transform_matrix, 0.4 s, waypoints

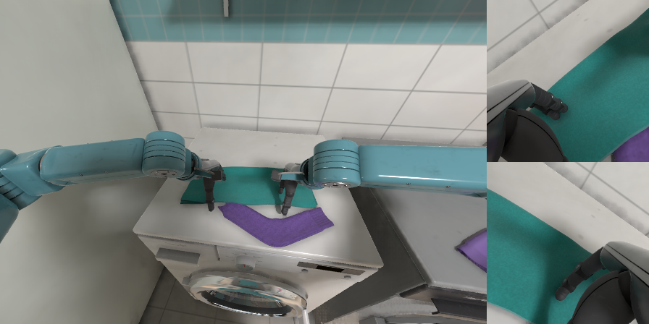R 519 -58 26, -7 17 -98, 100 1 -7, 80, tips 15 -12 123, 21 59 125, 5 106 125. L 501 135 26, -7 -17 -98, -100 -1 7, 96, tips 15 12 123, 21 -106 124, 4 -106 125. Base. Head 9 40. Camera 206 12 398, 76 11 -65, 15 -99 0
right matrix: 0.004 0.998 -0.068 0.519 0.985 0.008 0.174 -0.058 0.174 -0.068 -0.982 0.026; gripper: 0.080; thumb: 0.015 -0.012 0.123; index: 0.021 0.059 0.125; middle: 0.005 0.106 0.125
left matrix: 0.019 -0.998 -0.068 0.501 -0.985 -0.007 -0.173 0.135 0.173 0.070 -0.982 0.026; gripper: 0.096; thumb: 0.015 0.012 0.123; index: 0.021 -0.106 0.124; middle: 0.004 -0.106 0.125
base: 0.000 0.000 0.000
head: 0.149 0.701

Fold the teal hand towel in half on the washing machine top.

right matrix: 0.004 0.997 -0.072 0.521 0.985 0.009 0.175 -0.057 0.175 -0.071 -0.982 0.025
left matrix: 0.021 -0.997 -0.072 0.507 -0.985 -0.008 -0.174 0.135 0.173 0.074 -0.982 0.025
head: 0.148 0.701
